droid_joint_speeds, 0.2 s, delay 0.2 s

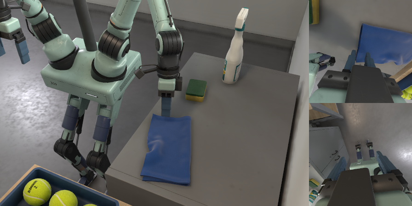R joints -46 19 0 81 -20 89 46, 296 23 1095, 0 0 -100, 0 -100 0, 94. L joints -1 -13 -46 111 -15 50 67, 168 502 944, 14 5 -99, 93 33 15, 30. Torso joints 280. Camera 872 791 1581, -71 -33 -63, -43 91 0

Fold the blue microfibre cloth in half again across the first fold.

[0.00, 0.01, 0.00, -0.01, 0.00, 0.00, 0.00, 0.00, -0.06, 0.20, -0.30, 0.00, 0.24, -0.20, -0.31, 0.68, 0.000]
